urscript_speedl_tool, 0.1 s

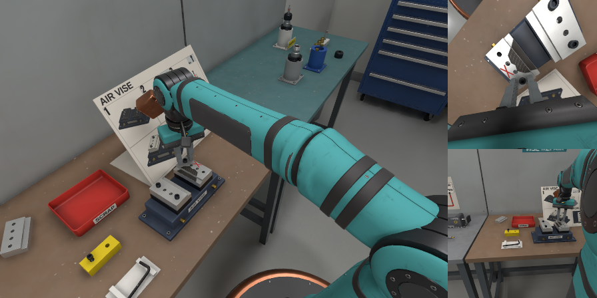R -109 557 556, 0 100 0, -87 0 -49, 21. Camera 1525, 0 68 73, 100 0 0

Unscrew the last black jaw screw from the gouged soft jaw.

speedl(in_tool([0.000, 0.000, 0.000, -0.01, -0.01, 2.06]), a=5)
rq_move(205)
